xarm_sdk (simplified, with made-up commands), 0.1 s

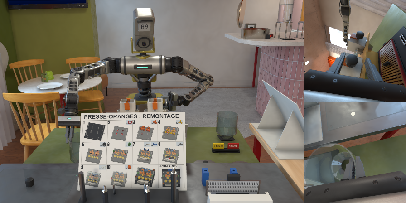R 695 -330 162, 53 -1 -85, -1 -100 1, 5. L 253 104 203, 49 -87 8, -6 -13 -99, 55. Base. Camera 1909 117 762, -95 -3 -31, -3 100 -2
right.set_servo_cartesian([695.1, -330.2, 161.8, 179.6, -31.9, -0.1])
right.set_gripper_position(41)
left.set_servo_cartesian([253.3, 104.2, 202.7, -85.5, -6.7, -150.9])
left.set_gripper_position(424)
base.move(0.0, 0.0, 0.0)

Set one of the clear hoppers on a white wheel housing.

right.set_servo_cartesian([663.8, -323.6, 207.2, 179.6, -32.2, -0.3])
right.set_gripper_position(1)
left.set_servo_cartesian([247.4, 124.1, 196.8, -89.9, -7.1, -164.5])
base.move(0.1, 0.0, 0.0)
